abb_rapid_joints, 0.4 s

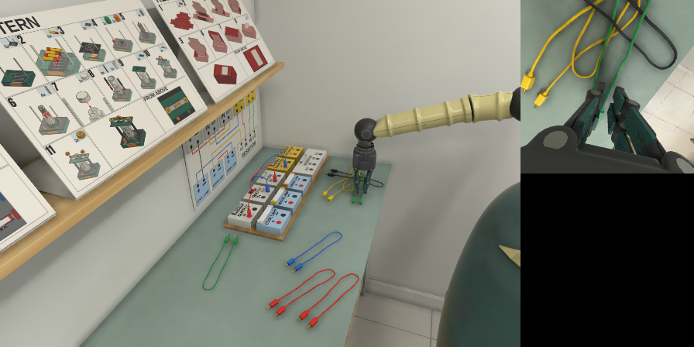R joints 109 61 58 100 99 74 87, 729 -410 861, -3 4 -100, -79 -62 0, 14. Torso joints 603. Base. Camera 14 616 1647, 69 -52 -51, -63 -77 -6
MoveAbsJ [108.8,60.9,58.5,100.5,99.3,74.1,87.3], vmax, fine, tool0;
g_MoveTo 13.7;
Set_torso [602.9];
Set_base [0.0,0.0,0.0];

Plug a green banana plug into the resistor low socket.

MoveAbsJ [108.3,60.9,58.1,100.8,99.0,73.1,90.2], vmax, fine, tool0;
Set_base [0.1,0.0,0.0];
